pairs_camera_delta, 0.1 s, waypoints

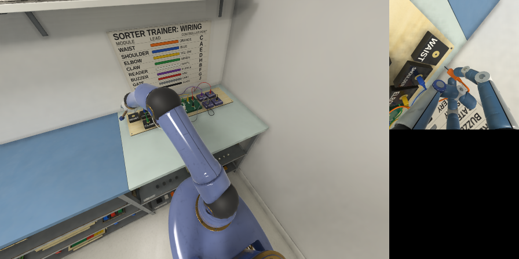R -415 -140 829, -49 -2 87, -43 -86 -26, 18, tips 0 28 99, 12 1 144, -11 1 143. Base. Camera 654, 0 -64 -77

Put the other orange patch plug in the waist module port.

position x=-2 y=+19 z=+22 rotation rx=+0.2 ry=-0.1 rz=+0.1 grip=-15 thumb thumb_x=+0 thumb_y=+0 thumb_z=+0 index index_x=-14 index_y=-1 index_z=-7 middle middle_x=+13 middle_y=-2 middle_z=-7 | base forward=+0 left=+0 turn_left=+0.0
